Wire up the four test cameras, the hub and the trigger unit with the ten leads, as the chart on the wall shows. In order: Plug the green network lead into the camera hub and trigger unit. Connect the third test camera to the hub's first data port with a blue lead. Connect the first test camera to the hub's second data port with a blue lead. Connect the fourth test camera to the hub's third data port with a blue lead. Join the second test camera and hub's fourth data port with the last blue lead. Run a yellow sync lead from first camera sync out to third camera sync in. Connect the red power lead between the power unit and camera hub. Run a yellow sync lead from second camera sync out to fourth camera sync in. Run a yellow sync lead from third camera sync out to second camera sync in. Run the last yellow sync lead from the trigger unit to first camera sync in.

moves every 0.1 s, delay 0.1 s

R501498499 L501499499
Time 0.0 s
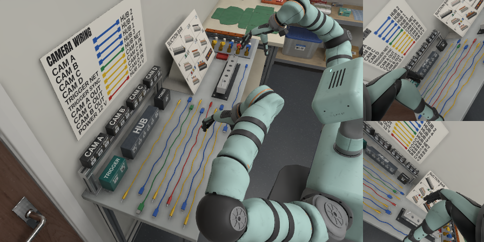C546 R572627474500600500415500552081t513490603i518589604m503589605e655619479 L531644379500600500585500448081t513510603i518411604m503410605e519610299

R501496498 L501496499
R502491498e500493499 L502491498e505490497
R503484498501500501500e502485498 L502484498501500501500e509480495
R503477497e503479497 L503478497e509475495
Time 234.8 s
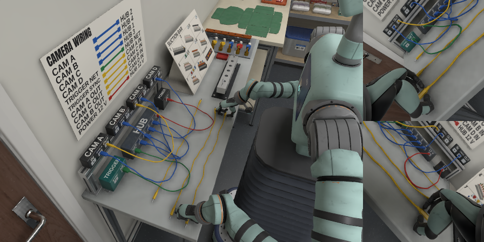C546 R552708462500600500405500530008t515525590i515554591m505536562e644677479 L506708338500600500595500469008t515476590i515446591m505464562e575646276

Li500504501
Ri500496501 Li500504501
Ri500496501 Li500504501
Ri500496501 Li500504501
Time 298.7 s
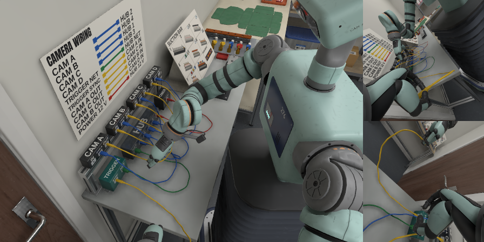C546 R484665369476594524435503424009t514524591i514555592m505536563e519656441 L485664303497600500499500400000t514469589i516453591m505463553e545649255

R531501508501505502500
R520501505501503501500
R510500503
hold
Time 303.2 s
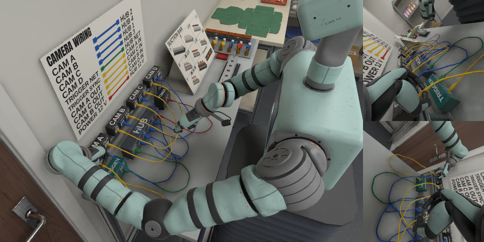C546 R503665401485593533409500458010t514523591i514555592m505536563e553663456 L435674368496600502468500405000t514469589i516453591m505463553e489644313

L501496501
L500496501
hold
hold
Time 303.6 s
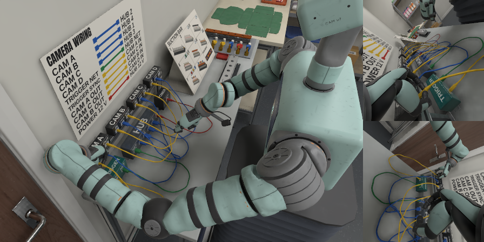C546 R503665401485593533409500458010t514523591i514555592m505536563e553663456 L435673368496600502468500405000t515469590i516453591m505463553e488644313

L500498501500504501500
L499498501500508502500
L498498502501509503500
L496498502502508504500
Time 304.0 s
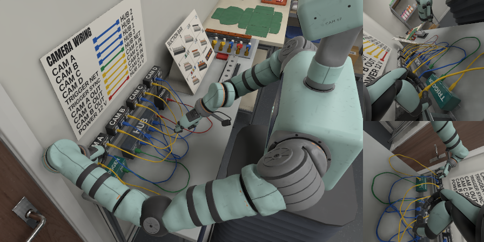C546 R504665401485593533409500458010t514523591i514555592m505536563e553663456 L434673368495600502462500407000t515469590i516453591m505463553e488642314

L495497502502505504500
L495497503502502504500
L493498503502500504500
L493499503502500504500
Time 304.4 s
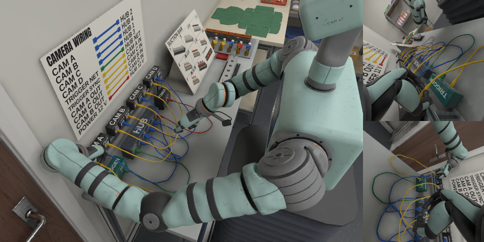C546 R504665401485593533409500458010t514523591i514555592m505536563e553663456 L433673369490599506455501411000t517468590i516453591m505463553e487641316

L494499503
L496499502500500501500
hold
hold
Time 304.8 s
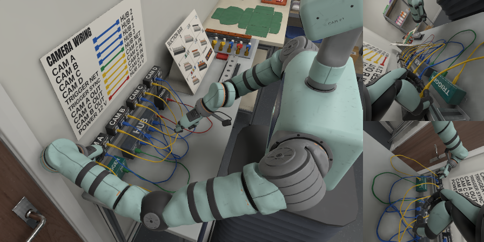C546 R504665401485593533409500458010t514523591i514555592m505536563e553663456 L431673370486599507455500411000t519468589i516453591m505463553e487642317

L499498500500497500500
L500498500500495500500t499482489
L501498500500494500500
L502498499500494500500
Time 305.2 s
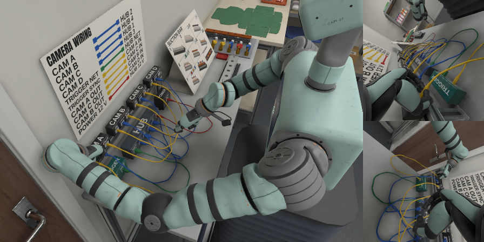C546 R504665402485593533409500458010t514523591i514555592m505536563e553663456 L431673370486599507458500409000t518468589i516453592m505463553e488643315

hold
hold
Lt500486492i503515490
Lt500495497i501506497
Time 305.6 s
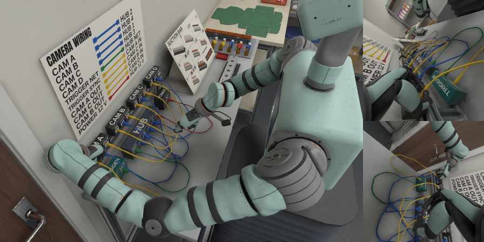C546 R503665402485593533409500458010t514523591i514555592m505536563e553663456 L431673370485599506463500407000t517468590i516453592m505463553e489644314

Lt500501500i500499500
R501499501i500501500 L501498499t500501500
R502498505500499500500 L505497498t500502500i500499500
R503497510500498500500t500499500 L510496497500500499500t500500499
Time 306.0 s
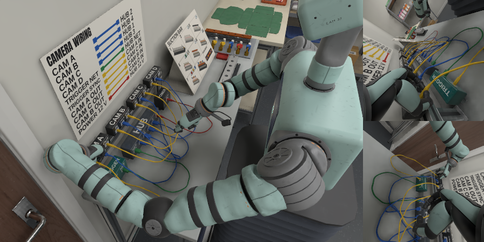C546 R504665402485593533409500458010t514523591i514556592m505536563e553663456 L431673369485599506463500407001t517470590i515451592m505463553e489644314

R505495520500497500500 L515490495499499497500t500503500i500498499
R506493529500495500500t500498500i500502500 L519484493498498495500t500502500e502501490
R506493538500494500500 L525479492498496495500t499503501i499496500m500501503
R505493545500493500500t500498500 L530478492498493497500m500500505
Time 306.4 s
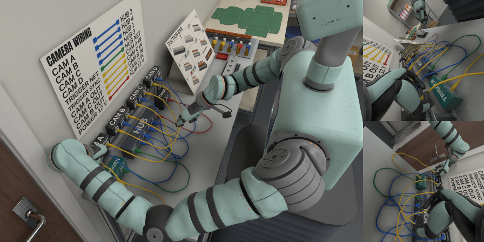C546 R505664410483593532412500453012t514522591i514557592m505536563e557661465 L437669367489599504464500407004t517472590i515449592m505463553e490646309

R503492548500492500500 L535484491499490501500t498503500i499496500m500500505
R502491549500492500500t500498500i500502499 L537490490501488505500i500498500m500500505
R504492547500493500500 L538492490501487507500t499504500i500497499m500500504e525520473
R508492544500493500500t499498500e540488523 L537493491501487508500i500498500m500500503e526518478
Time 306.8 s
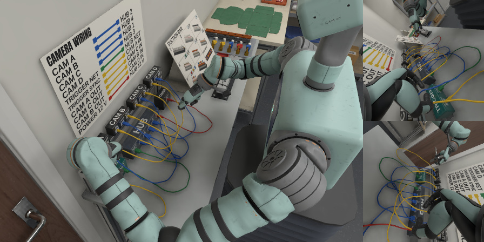C546 R506661431479593529418500443015t514520590i514558592m505536563e572653483 L451662363486599501478498402008t515475590i514445592m505463559e497650296

R512493538500493500500 L536494491501487508500t499504501i499497500m500500502e525515479
R513494530501495500500i500501500 L536494491502487508500t499503500e525513480
R510496521501497500500 L535494491502487508500t499504500i499497500e523511483
R506497512500498500500 L531494492501488508500e520508486
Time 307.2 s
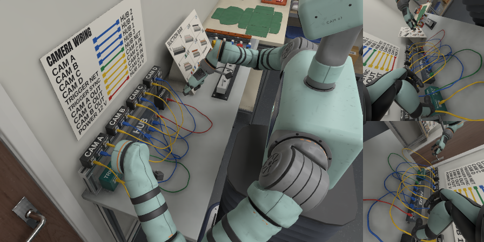C546 R510658447477593527424500435017t514518590i514560591m505536563e589648492 L467660359473596499499499400014t514479591i514442592m505463562e508657286

R503498505500499500500 L523496494500491506500i500498500e514505491
L514497496500495503500e508503495
L507498498
hold
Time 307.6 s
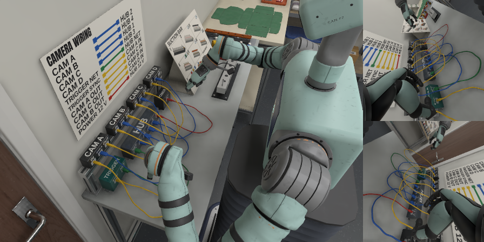C546 R512658451476593526425499433018t513518590i514561591m505536563e593647493 L476658356464593496513500401018t514482590i514440592m505463562e515660281

hold
hold
hold
hold
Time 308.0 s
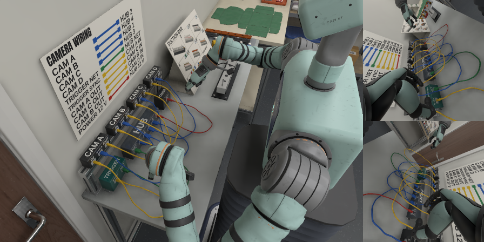C546 R512658451476593527425500433018t513518590i514561591m505536563e592647493 L477658356464593496513500401018t514482590i514440592m505463562e515660281

hold
hold
hold
hold
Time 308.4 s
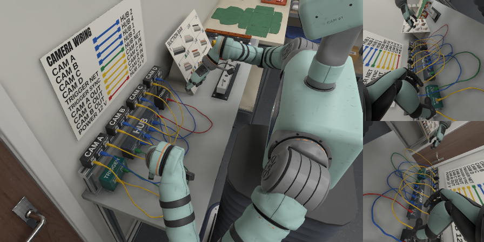C546 R512658451476593527425500433018t513518590i514561591m505536563e592647493 L477658356464593496513500401018t514482590i514440592m505463562e515660281

hold
hold
hold
hold
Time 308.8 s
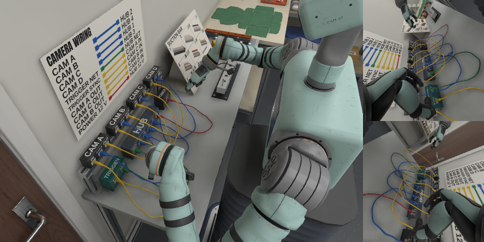C546 R512658451476593527425500433018t513518590i514561591m505536563e592647493 L477658356464593496513500401018t514482590i514440592m505463562e515660281

done
